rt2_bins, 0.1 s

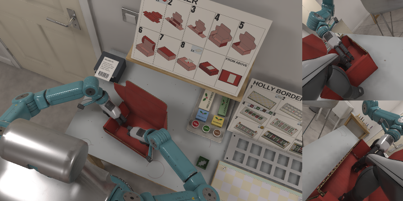R 359 -113 876, 6 0 -100, 14 99 0, 82, tips 14 -1 125, 21 96 125, 4 95 125. L 395 33 889, 0 -1 -100, 14 99 -1, 51, tips 16 -17 125, 21 -84 125, 4 -83 125. Base. Camera 23 -333 2281, 35 17 -92, 44 -90 0

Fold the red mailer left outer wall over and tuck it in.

0 128 128 128 128 128 128 36 128 128 128 128 128 128 128 128 128 128 128 127 128 128 128 125 128 128 128 128 128 128 128 128 128 128 128 128
